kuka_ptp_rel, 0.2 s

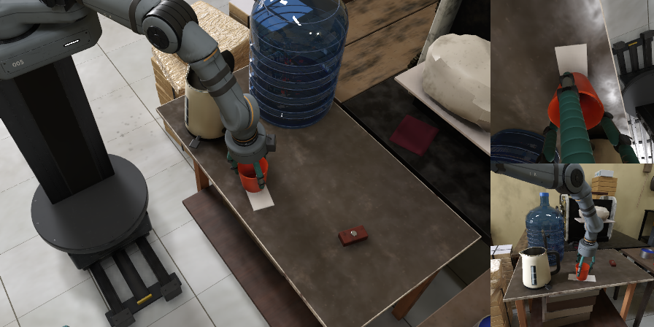R joints -58 32 85 62 11 40 -22, 524 391 59, -7 20 -98, 33 -92 -21, 78. Torso joints 812. Base. Camera 1161 -66 1138, -50 33 -80, 56 83 0

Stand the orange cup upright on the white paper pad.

GRIP(67.9)
